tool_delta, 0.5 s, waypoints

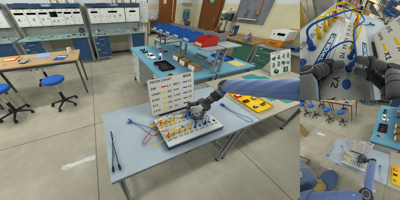R 307 690 683, -77 59 -24, -44 -23 87, 21, tips 0 -23 158, 15 22 160, -15 21 160. Base. Head -2 38. Camera 752, 0 62 78, 100 1 0

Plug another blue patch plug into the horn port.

R542529363499484500499t500500501i500500500m500500500 B500500500
